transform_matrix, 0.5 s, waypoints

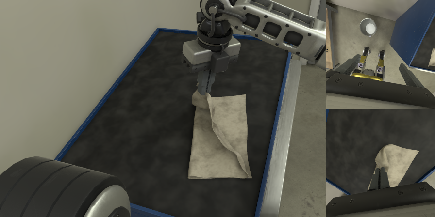R 417 -545 94, 17 4 -99, -68 -72 -14, 2. L 338 -49 200, 0 0 -100, 0 -100 0, 110. Camera 240 2 557, 35 -66 -66, -92 -37 -12
right matrix: 0.714 -0.679 0.168 0.417 -0.693 -0.720 0.037 -0.545 0.095 -0.143 -0.985 0.094; gripper: 0.002
left matrix: 1.000 0.002 -0.001 0.338 0.002 -1.000 -0.001 -0.049 -0.001 0.001 -1.000 0.200; gripper: 0.110

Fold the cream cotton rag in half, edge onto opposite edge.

right matrix: 0.317 -0.889 0.330 0.361 -0.948 -0.308 0.079 -0.604 0.031 -0.338 -0.940 0.062; gripper: 0.004
left matrix: 1.000 0.002 0.000 0.338 0.002 -1.000 -0.001 -0.049 0.000 0.001 -1.000 0.200
